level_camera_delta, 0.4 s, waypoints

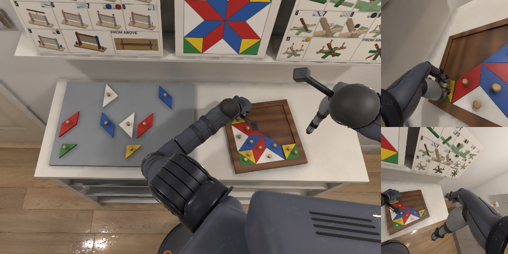R 338 592 312, 0 100 0, 65 0 76, 96, tips 15 -12 123, 21 106 124, 4 106 125, -13 107 122, -28 104 102. L 233 1021 514, 0 100 0, -66 0 -75, 8, tips 15 -33 125, 24 -55 125, 6 -57 126, -10 -40 63, -22 -39 57. Base. Camera 1057, 2 91 41, 100 -3 0

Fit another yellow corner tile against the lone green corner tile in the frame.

R500500501 L500500500500500500515t500506500i500490500m500491499r500500502l501500501 B500500500
